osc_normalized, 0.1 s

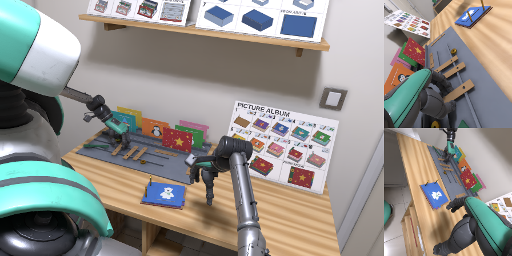R 447 16 167, -1 -2 -100, 13 99 -2, 86, tips 16 -4 124, 24 97 126, 6 97 125, -10 41 66, -21 39 60. L 372 572 21, 3 -1 -100, -72 69 -3, 15, tips 15 -30 124, 24 -61 125, 6 -61 125, -10 -40 63, -21 -39 57. Base. Camera 74 -478 679, 49 75 -45, 86 -51 8

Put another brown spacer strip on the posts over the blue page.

[0.000, 0.000, 0.000, 0.000, 0.000, 0.000, -0.78, 0.000, 0.000, 0.000, 0.000, 0.000, 0.000, 0.000, 0.000, 0.000, 0.000, 0.000, 0.000, 0.000, 0.000, 0.000, 0.000, 0.003, 0.019, 0.000, 0.000, 0.000, 0.99, 0.000, 0.000, 0.000, 0.000, 0.000, 0.000, 0.000, 0.000, 0.000, 0.000, 0.000, 0.000, 0.000, 0.000, 0.000, 0.000, 0.000, 0.000]
